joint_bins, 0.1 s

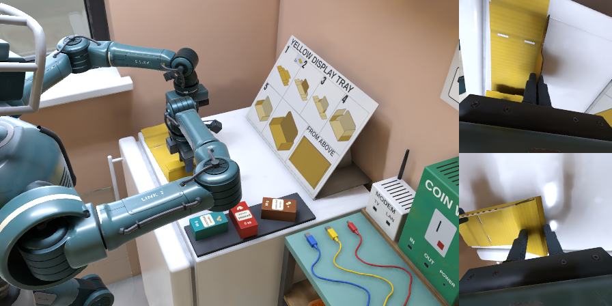R joints 94 14 -96 90 -90 72 -94, 471 45 54, 12 20 -97, -15 -96 -22, 32. L joints 95 28 -94 77 -85 90 -51, 547 149 82, 1 0 -100, 99 -16 1, 1. Torso joints 339. Base. Camera -17 -833 893, 46 63 -63, 81 -58 1

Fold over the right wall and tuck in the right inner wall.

132 121 122 129 120 133 137 74 128 128 128 128 128 128 128 0 128 128 128 128
